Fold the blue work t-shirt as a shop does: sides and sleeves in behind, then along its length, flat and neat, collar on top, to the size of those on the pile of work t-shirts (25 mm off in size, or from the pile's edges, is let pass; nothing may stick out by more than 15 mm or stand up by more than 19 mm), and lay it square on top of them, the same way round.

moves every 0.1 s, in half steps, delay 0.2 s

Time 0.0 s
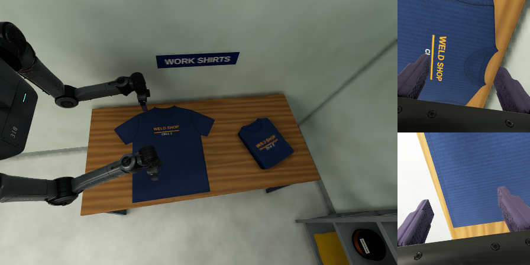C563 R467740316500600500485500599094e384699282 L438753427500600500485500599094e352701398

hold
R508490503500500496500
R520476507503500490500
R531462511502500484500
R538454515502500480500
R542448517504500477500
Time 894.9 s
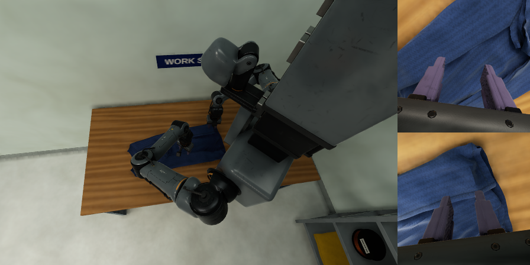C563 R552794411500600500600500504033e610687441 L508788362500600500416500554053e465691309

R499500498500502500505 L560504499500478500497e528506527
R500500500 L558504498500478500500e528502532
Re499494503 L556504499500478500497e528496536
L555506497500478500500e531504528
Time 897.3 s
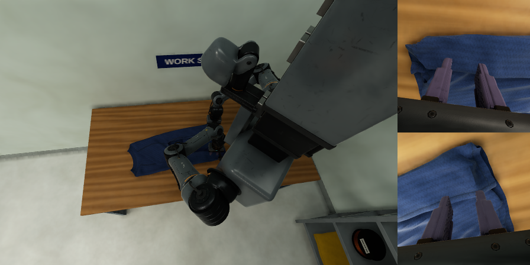C563 R552794411500600500600500503035e609686441 L554795361500600500400500497035e494705323

B498497504
B491487516
B481474532
B474464546
B471459552
B472459551
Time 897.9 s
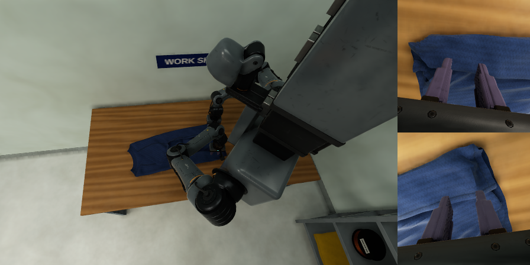C563 R554794413500600500600500510035e609686448 L559795362500600500401500490035e505705320

B476465543
B483476530
B493490514
hold
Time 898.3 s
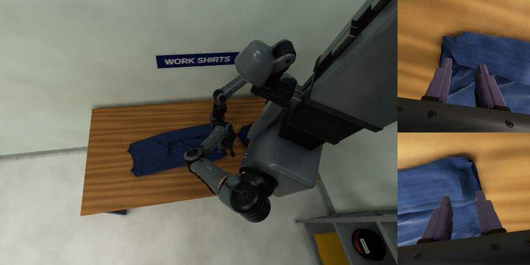C563 R559794417500600500597500524035e608686458 L571795368500600500403500476035e522705318

hold
hold
hold
hold
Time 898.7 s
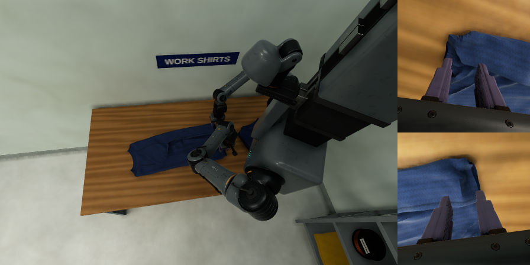C563 R558794416500600500597500525035e607686458 L571795368500600500403500474035e522705318

hold
R493502499500500500507 L492502497500500500507
R484504498500500500515 L487502495500500500516
R477506496 L479504491
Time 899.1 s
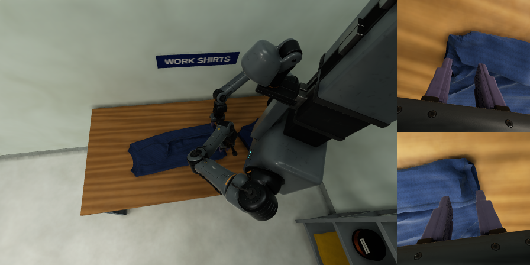C563 R558794417500600500597500525035e607686458 L571795368500600500403500475035e521705318

R478506498500500500525 L477506492500500500526
R478508498 L479508491
R475510497500500500514 L479510491500500500535
R475512497 L477512490
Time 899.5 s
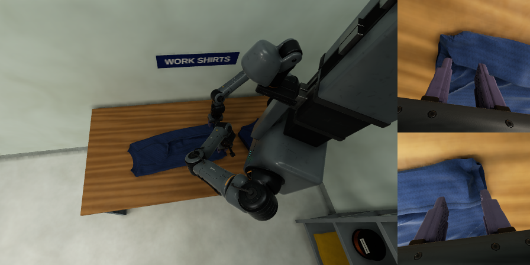C563 R554795416500600500597500525060e603688457 L567796366500600500403500475035e518704315

R476514499500500500507 L479512491500500500540
R478516500 L482514492500500500540
R482516499500500500503 L484516493500500500532
R488518498 L487516495
